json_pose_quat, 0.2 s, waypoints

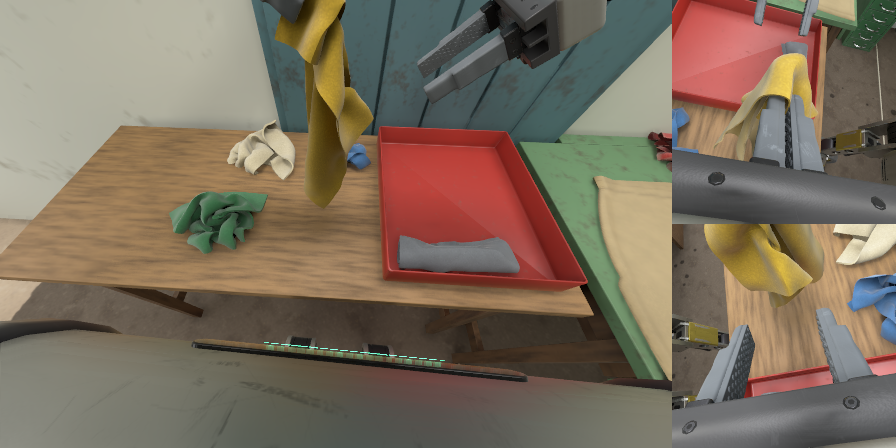R 408 -83 1136, -2 74 -67, 100 2 0, 50. L 394 76 1201, 2 -82 -57, -100 -3 0, 2. Base. Head 5 58. Camera 109 6 1268, 53 5 -85, 9 -100 0
{"right": {"position": [0.408, -0.083, 1.136], "rotation": [0.288, -0.638, -0.655, -0.284], "gripper": 0.050}, "left": {"position": [0.394, 0.076, 1.201], "rotation": [0.324, 0.635, -0.618, 0.330], "gripper": 0.002}, "base": [0.000, 0.000, 0.000], "head": [0.088, 1.011]}

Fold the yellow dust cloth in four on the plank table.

{"right": {"position": [0.408, -0.085, 1.131]}, "left": {"position": [0.393, 0.076, 1.201], "rotation": [0.323, 0.611, -0.650, 0.316], "gripper": 0.000}}
